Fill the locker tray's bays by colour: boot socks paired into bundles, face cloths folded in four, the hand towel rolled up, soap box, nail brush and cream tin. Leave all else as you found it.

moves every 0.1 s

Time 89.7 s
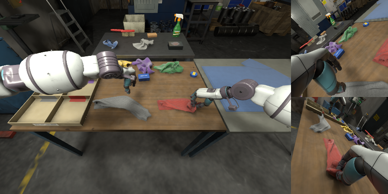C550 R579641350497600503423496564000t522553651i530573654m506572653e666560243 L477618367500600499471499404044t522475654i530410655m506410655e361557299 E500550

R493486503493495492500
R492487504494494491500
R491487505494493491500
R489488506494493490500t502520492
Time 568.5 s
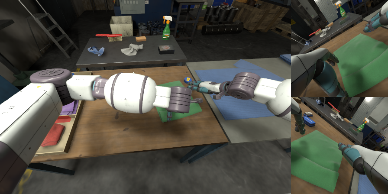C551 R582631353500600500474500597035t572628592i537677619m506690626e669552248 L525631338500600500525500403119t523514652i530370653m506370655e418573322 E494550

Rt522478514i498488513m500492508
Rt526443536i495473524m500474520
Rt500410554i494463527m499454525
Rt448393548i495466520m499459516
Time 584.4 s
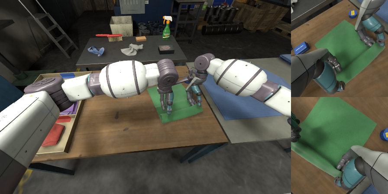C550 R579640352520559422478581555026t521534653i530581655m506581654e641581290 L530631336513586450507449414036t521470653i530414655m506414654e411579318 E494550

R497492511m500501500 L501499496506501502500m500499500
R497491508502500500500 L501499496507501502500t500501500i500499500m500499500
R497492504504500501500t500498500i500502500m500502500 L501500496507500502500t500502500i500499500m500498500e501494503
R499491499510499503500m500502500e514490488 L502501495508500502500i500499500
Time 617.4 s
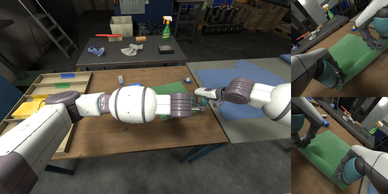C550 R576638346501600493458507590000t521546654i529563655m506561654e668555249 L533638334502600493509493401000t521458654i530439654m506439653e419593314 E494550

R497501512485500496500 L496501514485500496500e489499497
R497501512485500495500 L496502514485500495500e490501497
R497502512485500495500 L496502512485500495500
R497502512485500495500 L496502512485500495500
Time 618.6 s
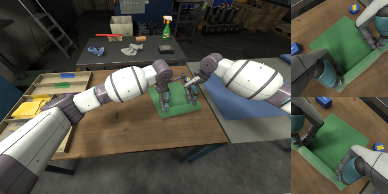C551 R574639356515579441463560571000t521546654i529564655m506561654e648577282 L530640344516579441504440420000t521458654i530440654m506440653e417596311 E494550

R500500500
hold
hold
R500500501498500499500 L499500503498500499500
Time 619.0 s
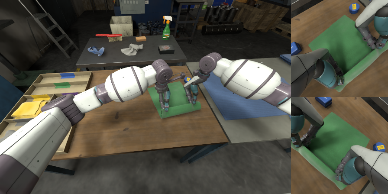C550 R574639356516579440463561570000t521546654i529564655m506561654e648578283 L530639344516579440504439421000t521458654i530440654m506440653e417597311 E494550

R500501503496500499500 L498501505496500498500
R498503506494500498500 L498502507493501498500
R497504508492500498500 L498503508491501498500
R497504509491500497500 L497503509491500497500e504499502
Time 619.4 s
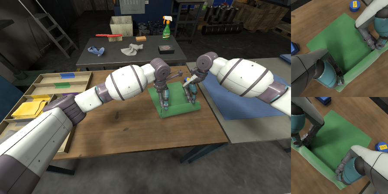C550 R573640358517573434465567566000t521546654i529564655m506561654e644580288 L530640347517573434501433426000t521458654i530440654m506440653e418597311 E494550

R498505509491500497500 L497504509491500497500
R498505508491500497500 L497504508491500497500
R498505507492499498500 L498505507492500498500
R498505505493499498500 L498505506494500498500
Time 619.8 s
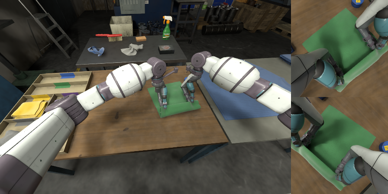C551 R572642361519564426467576557000t521546654i529564655m506560654e637582295 L529641349520564425499424435000t521458654i530440654m506440653e420598311 E494550

R499504503495499498500 L499504504495500499500
L499502502
hold
R501500500
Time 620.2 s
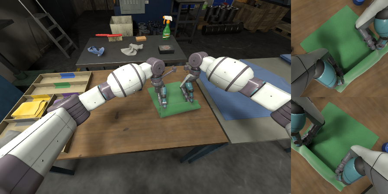C551 R572642361521560423468579553000t521546654i529564655m506560654e634583297 L529642350520560423498421439000t521458654i530440654m506440653e421598311 E494550

L500500500
hold
R500500500500501500500t503528489i500481492m501493496 L500500500t503468488i498516493m500505498
R501499499t502516494i500492496m500501498 L499498498t502480494i499504498m500498500
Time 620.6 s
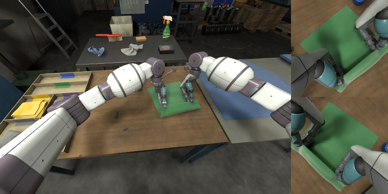C551 R572643361520560423468579553000t520547654i528564655m506560654e634583297 L529642350520560423498421438000t522458654i532440654m506440653e421598312 E494550

R501497498t501506498i502501499m500505500 L499497497t500490497i498495500m500494501
R502497498t501498500i503510501m499510501 L499497497t500499499i496490500m500490501
R502497499t501500500i501502499m500506501 L500497497t501497499i498495499m500495501
R502497499t501496500i500503498m500507500 L501496498t501501500i498494499m500494501
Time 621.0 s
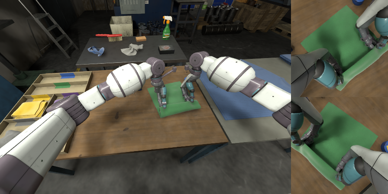C550 R573642361520560423469579553003t521547653i530571656m506569654e635583296 L528641349520560423498421438003t521454653i530431655m506431654e420598311 E494550

R501497499t500493500i500505499m500507500 L501497499t501505500i498492499m500493501
Rt500490500i500509500m500509500 Lt501510500i498488499m500491500
Rt500491500i500508500m500507500 Lt500509500i500492500m500492500
Rt500495500i500504500 Li501497501
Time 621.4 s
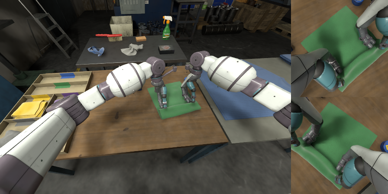C550 R573641360520560423468579553020t521538653i530578654m506578654e635582296 L529640349520560423498421438021t522462653i528419654m506422655e420598312 E494550

Lm500498500
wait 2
R499499502t500499500i500501500m500502501 L499498502
R499498505i500502500m500503501 L498497506t500501500i500499500m500499500
R498495508m500504501 L497495509
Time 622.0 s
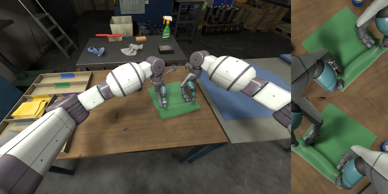C550 R573640361520560423468579553025t521535653i530581654m506581655e635582297 L528640350520560423498421438024t521464653i529420654m506419655e421597312 E494550

R498494509t500498500i500502500m500503500 L497494510t500502500m500498500
R498493508501500501500 L498493508501500500500t500502500i500498500
R500493505503500501500t500497500i500502500 L500493505503500501500
R501492500509499502500t500497500i500502500m500501500 L501492500509500502500t500503500i500497500m500498500
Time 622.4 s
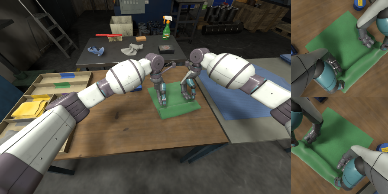C551 R572638364519562424468577554029t521533653i530583654m506584655e634582298 L528637353520561424499422437028t521466653i530418654m506418655e421595313 E494550

R502491496515499504500 L502491495515500504500t500502500i500499500
R502490492518500505500t500497500i500503500m500503500 L503490491518500505500t500504500i500497500m500496500
R501490490518500505500t500498500i500502500e530488470 L504490489518500505500t500501500i500499500m500498500e489490502
R502492490518500505500t500496500i500504500m500504499 L504493489518500505500t500504500i500496500m500496500e491490502
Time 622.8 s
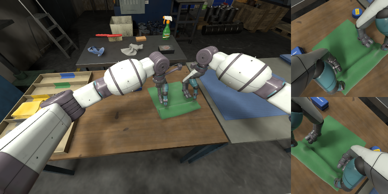C550 R572635363517578440463562570035t521530653i530586654m506586655e643578289 L528634351516578440503438421035t521470653i530415655m506414655e417592314 E494550

R502494490518500505500t500498500i500502500m500501500 L504496489518500505500t500501500i500498500m500499500
R502495489518500506500t500497500i500503500m500503500 L505498488518500505500t500504500i500496500m500497500
R502497487518500506500 L504499488518501505500t500501500i500499500m500499500
R503499487518500506500t500498500i500502500 L504499488518501505500t500503500i500497500m500497500
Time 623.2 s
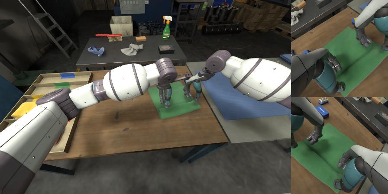C551 R573633360511592462460539583041t521527653i530589654m506589654e654573274 L530634348510592462506461408041t521472653i530411655m506411655e415590314 E494550

R504500486518500505500t500498500m500501500 L504500488518500505500i500499500m500499500
R504501487518500505500i500501500m500501500 L504501486517500505500t501503500i500498500m500498500e504496504
R505502487518500506500t501498500i500502500m500502500 L504502486517500505500t501501500e506496504
R505504486518500506500 L503503485518500505500t500502500i500498500m500498500e508497504
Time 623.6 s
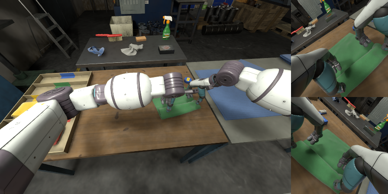C551 R574633356505599486458515589045t521525653i530591654m506591655e663564259 L531634344504599486508485401045t521475653i530409655m506409655e416589315 E494550

R505505485518501505500t500498500 L503504486518500505500
R504506487515500505500 L503505488514500505500
R503505490511500504500 L502504492510500503500t500501500
R502504495 L501503496505500502500
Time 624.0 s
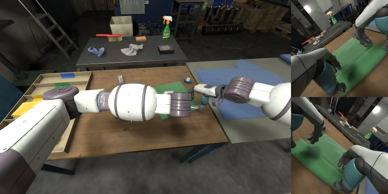C550 R575635352499600507458493590048t521524653i530592654m506592655e668554248 L532635340499600506508507401048t521476653i530408655m506408655e419589316 E494550

R500502498 L500502499502500501500
hold
R500501500500500500500
hold
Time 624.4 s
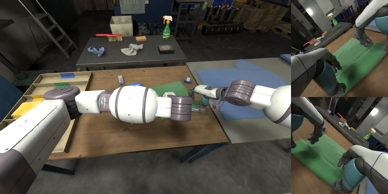C551 R575636351498600508458492590048t521524653i530592654m506592655e669553247 L532636339498600508508509401048t521476653i530408655m506408655e420589316 E494550

hold
R501503498503500501500m500501500 L501504495503500501500m500499500
R501507496506500502500t500499500i500501500 L502508491506500502500t500501500i500499500
R502512493510500503500m500501500 L504513488510500503500m500499500
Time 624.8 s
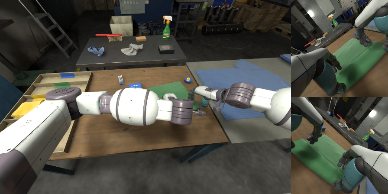C551 R576637350497599512458488590048t521523653i530592654m506593655e669552245 L532637338497599512508512401048t521476653i530408655m506407655e421590316 E494550

R501514492513500504500 L504513488513500503500e513503501
R500513493510500503500 L503513491510500503500
R500511496506500502500 L501510496506500502500t500499500i500501500m500501500
R500509500t500504500i500498500m500498500 L500509500
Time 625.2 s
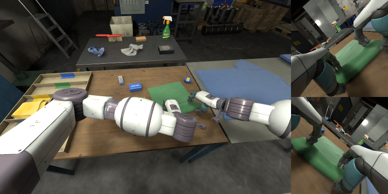C550 R575642349493597525459474587050t521523653i530593654m506593655e670551243 L533642335493596525507526404049t521477653i530407655m506407655e425592316 E494550

R500509501t500501500i500499500m500499500 L499508501
R500505501t500502500i500499500m500499500 L500505501
R500503500t500499500 L500504501
hold
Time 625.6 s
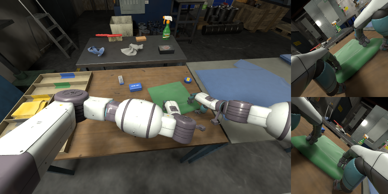C551 R576644349493596526459474587046t521525653i530592654m506592655e670552243 L533644335493596526507526404048t521476653i530408655m506408655e425593315 E494550

hold
hold
R500501501t500501500i500499500m500498500 Lt500499500i500502500m500502500
Rt500504500i500496500m500495500 L499500501t500495500i500505500m500505500
R499501501501500500500i500496500m500495500 L499500502501500500500i500505500m500505500
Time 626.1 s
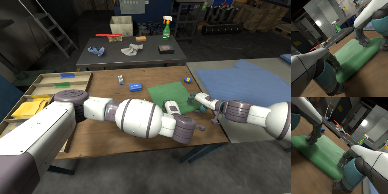C551 R576645349493596526459474587044t521525653i530590654m506590655e670553243 L533645336493596526507526404044t521475653i530410655m506410655e425593315 E494550

R499501501502499500500t500504500i500496500m500495500 L499500502502500500500t500496500i500505500m500506500
Rt500503500i500496500m500495500 L499501502t500496500i500505500m500505500
R500501501501500501500t500503500i500496500m500495500 L499501502501500501500i500505500m500505500
R499501501502500501500t500503500i500496500m500495500 L499500502501500501500t500496500i500505500m500504500
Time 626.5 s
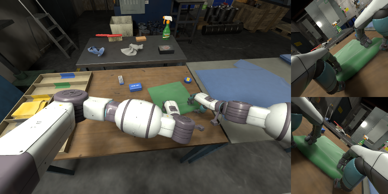C550 R575645350493596528459472587034t521529653i530585654m506583655e670553243 L532645337493596527507528404032t521469653i530417655m506417655e425593315 E494550

R499501501t500505500i500496500m500495500 L500500501502500500500t500496500i500505500m500505500
R499500502501500500500i500496500m500495500 L500500501502500500500t500496500i500505500m500505500
R500500502501500500500t500505500i500496500m500495500 L499501501t500496500i500505500m500505500
R500500502502500500500i500496500m500495500 L499501501501500501500t500496500i500504500m500504500
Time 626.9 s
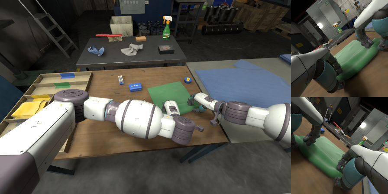C550 R575645350492595529459470586024t522534653i530580654m506577655e670554243 L532645337492595530507530405022t522465653i530423655m506423655e425593316 E494550

Rt500505500i500496500m500495500 L499501501502500500500t500494500i500505500m500505500
R499500501502500501500t500507500i500495500m500495499 L500500501502500500500i500504500m500505500e501496502
R500500502t500504500i500495500m500495499 Lt500495500i500505500m500505500
Rt500504500i500495500m500495500 L500500502501500501500t499495500i500506500m500506500
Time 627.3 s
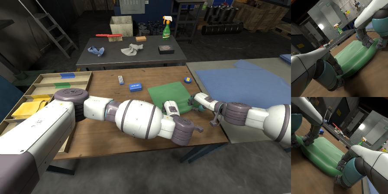C550 R575645351491594532459467585012t522540653i530574655m506571654e670554243 L532645338492595532507532406012t522460654i530428655m506428655e425592316 E494550

R499500502501500500500t500504500i500495500m500496500 L500501502501500501500t499494500i500506500m500507499
R499500501t500505500i500495500m500495500 Lt499493500i500507500m500508499
Rt500505500i500494500m500495500 Lt499497499i500507499m500508499
Rt499506500i500494500m500495500 Li500507498m500507499
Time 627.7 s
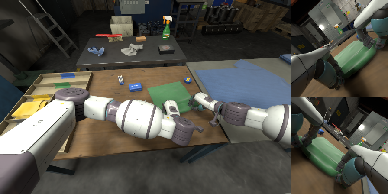C550 R575645351491594533459467585005t522542654i530570655m506566655e670555243 L532645338491594533507533406004t522459655i530434656m505434656e426592316 E494550

Rt499507499i500493499m500494499 Lt500484495i500510496m501506497
Rt500503499i500492498m500495499 Lt502472491i499515494m501508495
Rt501515495i499489496m501495497 Lt503464487i499520491m501510494
Rt502526491i498484494m501492496
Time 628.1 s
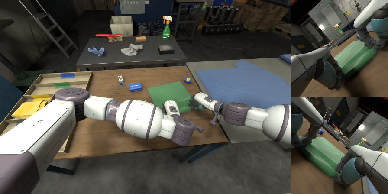C550 R575645351491594533459467585001t522542654i530565655m506563655e670555243 L532645338491594533507533406001t522457654i528436655m505435655e426591316 E494550

Rt503535487i498480491m501490495
Rt503533487
hold
hold
R501499501499501500500 L499499501499500499500
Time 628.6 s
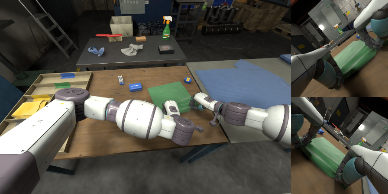C550 R574645351491594533459467585000t520544654i526564655m506562655e670555243 L532645338491594533507533406001t520457654i526436655m505435655e426592316 E494550

R501496502497501499500 L499496502497500499500
R501493503495501498500 L499493503495500499500
R501491503493500498500 L499490504493500498500
R501489504491500498500 L498489504491500498500
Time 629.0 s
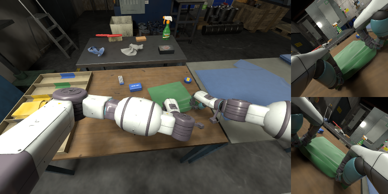C551 R575643352493596527459473587000t520544654i526564655m506562654e669554244 L532642339493596527507527404001t520457654i526436655m505435655e424591316 E494550

R500488504490500497500 L498489504490500497500
R500488504488500496500m501491495 L498489505488500497500e490495501
R500490504485500496500 L498489507485500496500e489495500
R500490505484500496500 L498489508484500496500e489496499
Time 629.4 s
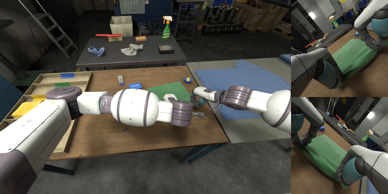C550 R575638352497599511459489590000t520544654i526564655m506562654e669555248 L532638340497599511508511401001t520457654i526436655m505436655e420589316 E494550

R499491506483500495500 L498491507483500496500e490499498
R498493506483500495500 L498493507483500495500e491500498
R498495507483500495500 L497496508483499495500e491501497
R498497508483499495500 L497497509484500495500
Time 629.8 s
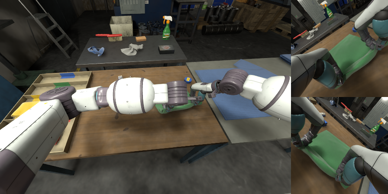C550 R574636353503599488459512590000t520544654i526564654m506562654e665562256 L532635342503599488508488401001t520457654i526436655m505436654e417589315 E494550

R497499508483499495500t505533487 L497499509484500495500
R497500508483500495500e482518533 L497500509483500495500
R497500509484500495500 L497500509483500495500
R498499510484500495500 L496500510484500495500
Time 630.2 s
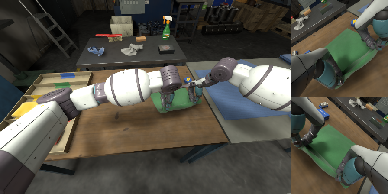C551 R574636356509594466460535585000t520544654i526564654m506561654e658570269 L531635345509593466507465407000t521457654i526436655m505437654e415590314 E494550

R498500509484500496500 L495501510484500496500
R498499509487500496500 L496501509487500496500
R499500507490499497500 L497500507490500497500
R499500503494499498500
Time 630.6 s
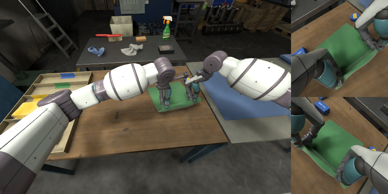C551 R573636358513585449462552577000t520544654i526564654m506561654e651575279 L530635347514585449505448414000t521458654i526437655m505437654e415592313 E494550

L499499501
L500500499499500500500
hold
hold
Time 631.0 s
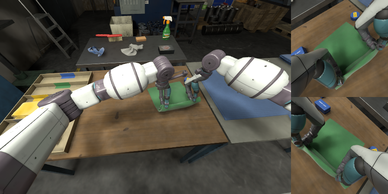C550 R573635359514584447462553575000t520544654i526564654m506561654e650576281 L530635347514584448504446416000t521458654i526437654m505437654e416592313 E494550

hold
R501502500 L499503501
R501504500499500499500 L499505500499500500500
R501507500498500499500 L500507500498500500500
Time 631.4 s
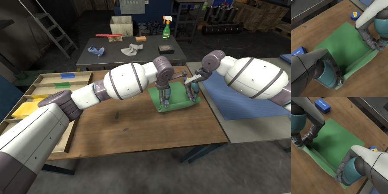C550 R573636358514584447462554575000t520544654i526564654m506561654e649576281 L530636348514584447505446416000t521458654i526437654m505437654e416593313 E494550

R500508501498500499500 L500508500497500499500
R500508502497500499500 L500508500496501499500
R500507502497500499500 L498507500496501499500
R500505503494500498500 L498506503494500499500
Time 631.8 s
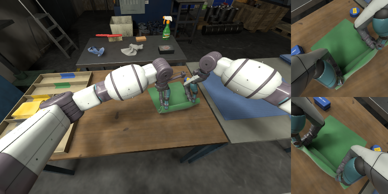C551 R573639359515581444463557573000t520544654i526564654m506561654e647578283 L530639347515581443503442418000t521458654i526437654m505437654e416594312 E494550

R499505505491500498500 L498506505491500498500
R498505509490500497500 L498505507489500497500e504501502
R498506511490500497500 L497505509489500497500
R497506510490499497500 L496505509491500498500
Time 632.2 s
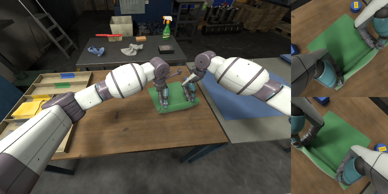C551 R572640361518573434465568565000t520544654i526564654m506561654e641580290 L530640349518572433501432427000t521458654i526437654m505438654e418595312 E494550

R498504509491499497500 L496504508492500498500
R498505507492500497500 L497504507492500498500
R498505507493500498500 L497505508492500498500
R499504506494500498500e488500512 L498504507493500498500
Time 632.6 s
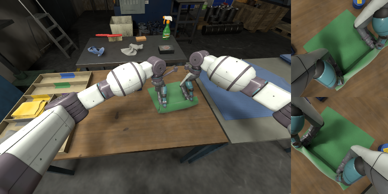C550 R571642364520564426467576556000t520544654i526564654m506561654e634583297 L529641352519564425499424435000t521458654i526437654m505438653e421596313 E494550

R500503504496499499500 L498503505495500499500
R499501502498499499500
hold
hold
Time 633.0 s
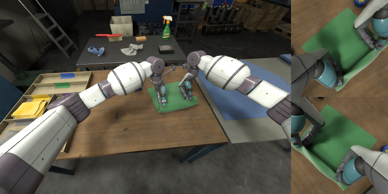C551 R571643365521560423468579553000t520544654i526564654m506561653e631583300 L528642353520560423498421438000t521458654i526437654m505438653e422596313 E494550

hold
R501500500
R501500501 L499501501
R500500502 L499500503
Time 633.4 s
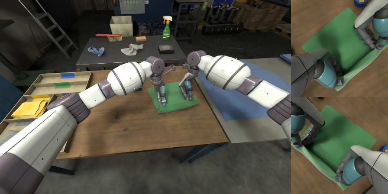C551 R571643365521561423468578553000t520544654i526564654m506561653e632583300 L528642353520560423499421438000t521458654i526437654m505438653e422596313 E494550

R500500503500501501500 L499500504
R500500504 L499501505500500499500
R500501504 L499501505
R499500503 L499501504
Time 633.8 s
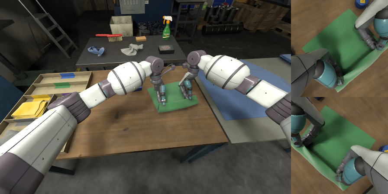C551 R571643366520561423468578553000t520544654i526564654m506561653e631583300 L528642355521560423498421438000t521458654i526437654m505438653e422596313 E494550

R499500502499500500500 L499500503
hold
hold
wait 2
R501499499t504530489i503483493m501493497 L500499500t504468488i503518493m501506497
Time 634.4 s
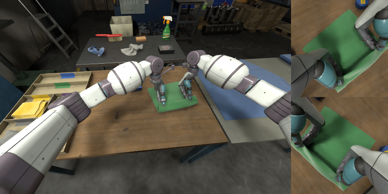C550 R571643367520560423468579553000t520544654i526564654m506561654e630583301 L528643356521560423498421438000t521458654i526437654m505438653e423596313 E494550

R502498499t503521494i503490496m500498499 L500498499t502478493i503510496m501502499
R502497499t501507498i502502499m500507500 L499497498t501492498i503496500m500494501
R501497499t500506499i502503500m500505500 L499497497t500493499i502495501m500496501
R501497498t500502499i502505500m500508501 L499497498t499496499i502493500m500493501
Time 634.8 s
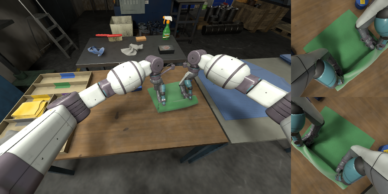C550 R571642366520560423468579553002t521545654i529569655m506567654e631582301 L528641355521560423498421438003t522456654i529432656m506432655e422596313 E494550

R501497498t500497499i502508500m500510501 L500498498t499501499i501491499m500491500
R501498499t500492499i501511499m500513500 Lt499506498i501487498m501487499
Rt500489499i500511499 L500500499t499511498i500488499m500489499
Rt500493500i499506500 Lt500508500i500495500m500495500
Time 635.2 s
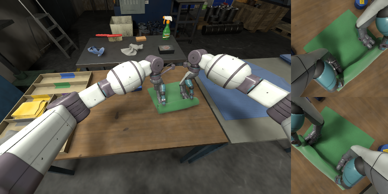C550 R571641366520560423468579553022t521537653i530580654m506580654e631582300 L528641355521560423498421438023t521462652i530418654m506420653e422596313 E494550

Ri499501500m500501500 Lt500504501i499500501
Ri500499501
hold
Rm500501501 Lm500498501
